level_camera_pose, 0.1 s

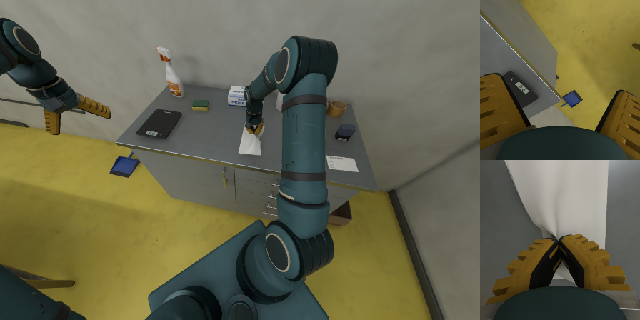R 71 555 593, 7 100 -1, -98 7 19, 0. L -444 309 359, 0 100 0, -84 0 -54, 87. Camera 606, 0 80 60, 100 0 0
R518639398507600499402507519000 L389577340500600500416500446087

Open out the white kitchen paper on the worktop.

hold
